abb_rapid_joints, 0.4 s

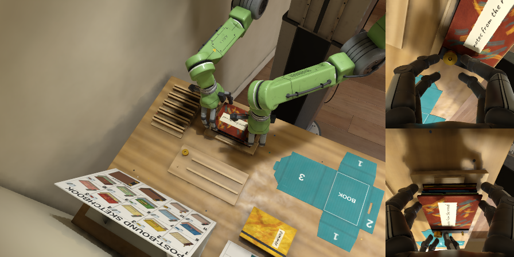R joints -7 -34 51 77 154 117 -44, 363 -104 50, -5 23 -97, -98 -22 0, 107, tips 18 -61 147, 18 61 146, -18 63 146, -18 -62 146. L joints -27 -37 64 70 140 118 -157, 359 56 72, 0 0 -100, -82 -58 0, 34, tips 19 26 146, 18 -25 146, -18 -25 146, -18 24 146. Torso joints 839. Base. Camera 779 252 1014, -28 -36 -89, -66 75 -9
T_ROB_R: MoveAbsJ [-6.7,-34.1,51.4,76.9,154.5,117.4,-44.2], vmax, fine, tool0;
T_ROB_R: g_MoveTo 106.7;
T_ROB_R: Set_thumb [18.4,-61.4,146.7];
T_ROB_R: Set_index [18.4,61.3,146.5];
T_ROB_R: Set_middle [-18.4,62.5,146.4];
T_ROB_R: Set_ring [-18.4,-61.9,146.3];
T_ROB_L: MoveAbsJ [-26.9,-37.4,63.6,69.6,140.3,117.9,-157.5], vmax, fine, tool0;
T_ROB_L: g_MoveTo 34.4;
T_ROB_L: Set_thumb [18.5,25.6,146.4];
T_ROB_L: Set_index [18.4,-24.8,146.4];
T_ROB_L: Set_middle [-18.4,-24.9,146.3];
T_ROB_L: Set_ring [-18.4,24.4,146.3];
Set_torso [839.0];
Set_base [0.0,0.0,0.0];

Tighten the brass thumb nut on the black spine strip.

T_ROB_R: g_MoveTo 107.1;
T_ROB_R: Set_thumb [18.4,-61.2,146.2];
T_ROB_R: Set_index [18.4,61.2,146.0];
T_ROB_R: Set_middle [-18.4,61.0,146.5];
T_ROB_R: Set_ring [-18.4,-60.2,147.0];
T_ROB_L: MoveAbsJ [-28.4,-36.2,60.2,73.0,139.3,119.8,-130.7], vmax, fine, tool0;
T_ROB_L: g_MoveTo 34.6;
T_ROB_L: Set_thumb [18.5,25.8,146.2];
T_ROB_L: Set_index [18.4,-25.2,146.3];
T_ROB_L: Set_middle [-18.4,-24.4,146.2];
T_ROB_L: Set_ring [-18.4,24.4,146.2];
Set_base [0.1,-0.1,0.0];
